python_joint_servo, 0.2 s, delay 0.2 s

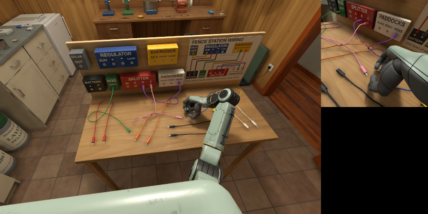R joints -58 35 83 42 -101 -25, 257 583 34, -37 -10 -92, -27 96 0, 10, tips 22 36 129, 23 78 131, 8 52 89, -13 48 80. Torso joints 564. Base. Head 83 48. Camera 40 79 682, 8 66 -74, 99 -12 0
arm.servo_j([-1.004, 0.617, 1.450, 0.735, -1.770, -0.443])
arm.gripper.move(0.010)
arm.move_thumb(0.022, 0.036, 0.129)
arm.move_index(0.023, 0.078, 0.131)
arm.move_middle(0.008, 0.052, 0.089)
arm.move_ring(-0.013, 0.048, 0.080)
torso.move(0.564)
base.move(0.000, 0.000, 0.000)
head.move(1.452, 0.839)

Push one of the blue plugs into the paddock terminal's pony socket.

arm.servo_j([-0.956, 0.758, 1.173, 0.785, -1.838, -0.699])
arm.move_thumb(0.023, 0.035, 0.129)
arm.move_middle(0.008, 0.052, 0.090)
arm.move_ring(-0.013, 0.049, 0.080)
